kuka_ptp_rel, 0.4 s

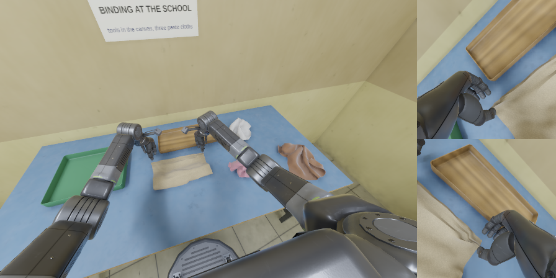R joints 46 11 -35 64 28 -80 19, 573 -122 54, -30 0 -95, 95 14 -29, 28, tips 15 25 124, 21 68 125, 4 68 125, -13 68 122, -28 71 109. L joints 49 9 -32 58 27 -78 15, 591 136 56, -30 0 -95, -95 13 30, 29, tips 15 -25 125, 21 -68 125, 4 -68 125, -13 -69 121, -27 -71 109. Torso joints 371. Base. Camera 72 -22 663, 66 -19 -73, -27 -96 0

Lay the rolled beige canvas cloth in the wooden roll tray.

R: PTP_REL {A1 -10.41, A2 5.95, A3 -0.36, A4 24.00, A5 -5.93, A6 -3.29, A7 8.89}
R: GRIP(67.5)
R: SET_thumb({thumb_x -0.1, thumb_y -21.3, thumb_z 0.0})
R: SET_index({index_x 0.8, index_y 21.4, index_z 0.3})
R: SET_middle({middle_x 0.0, middle_y 21.5, middle_z 0.4})
R: SET_ring({ring_x 0.0, ring_y 22.1, ring_z 0.1})
R: SET_little({little_x 0.8, little_y 17.7, little_z 0.2})
L: PTP_REL {A1 -13.17, A2 6.73, A3 -0.28, A4 28.92, A5 -6.35, A6 -5.00, A7 10.60}
L: GRIP(67.1)
L: SET_thumb({thumb_x -0.1, thumb_y 22.0, thumb_z 0.0})
L: SET_index({index_x -0.3, index_y -21.9, index_z -0.1})
L: SET_middle({middle_x 0.0, middle_y -20.7, middle_z -0.2})
L: SET_ring({ring_x 0.0, ring_y -19.6, ring_z 1.1})
L: SET_little({little_x -0.3, little_y -20.4, little_z -1.2})
